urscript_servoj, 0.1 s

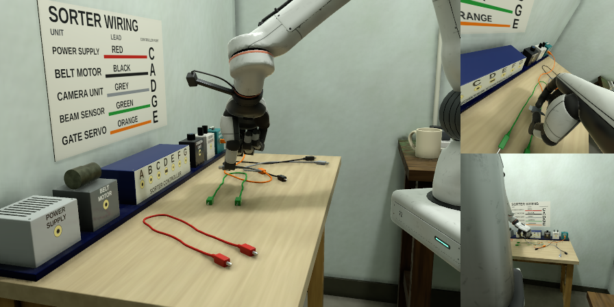R joints 6 10 117 -63 67 104, 547 -180 56, 14 0 -99, -16 -99 -3, 2, tips 24 49 154, 26 82 157, 9 64 89, -14 60 80, -31 59 73. Torso joints 382. Base. Camera 642 814 303, -10 -97 -20, -99 10 -3
servoj([0.1033, 0.1821, 2.0385, -1.0936, 1.1611, 1.8232])
rq_move(251)
set_thumb([0.024, 0.049, 0.154])
set_index([0.026, 0.082, 0.157])
set_middle([0.009, 0.064, 0.089])
set_ring([-0.014, 0.060, 0.080])
set_little([-0.031, 0.059, 0.073])
set_torso([0.382])
set_base([0.000, 0.000, 0.0000])

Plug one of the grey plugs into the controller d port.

servoj([0.0855, 0.3089, 1.8865, -1.0714, 1.3134, 1.8744])
rq_move(255)
set_thumb([0.026, 0.064, 0.148])
set_index([0.028, 0.067, 0.149])
set_middle([0.009, 0.064, 0.090])
set_ring([-0.014, 0.060, 0.079])
set_little([-0.030, 0.059, 0.073])
set_base([0.000, 0.000, 0.0001])
